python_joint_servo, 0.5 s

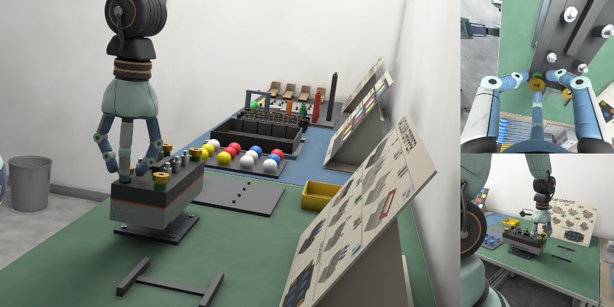R joints 19 14 126 5 33 0, 343 -123 134, 0 0 -100, 92 -38 0, 34, tips 0 -25 146, 22 12 147, -21 13 147. Torso joints 275. Base. Camera 529 -1017 401, -2 97 -24, 99 4 10
arm.servo_j([0.331, 0.241, 2.198, 0.079, 0.578, -0.002])
arm.gripper.move(0.034)
arm.move_thumb(0.000, -0.025, 0.146)
arm.move_index(0.022, 0.012, 0.147)
arm.move_middle(-0.021, 0.013, 0.147)
torso.move(0.275)
base.move(0.000, 0.000, 0.000)

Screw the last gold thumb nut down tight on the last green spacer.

arm.servo_j([0.335, 0.242, 2.197, 0.086, 0.579, -1.201])
arm.gripper.move(0.035)
arm.move_thumb(0.000, -0.025, 0.147)
arm.move_index(0.022, 0.013, 0.147)
arm.move_middle(-0.022, 0.013, 0.147)
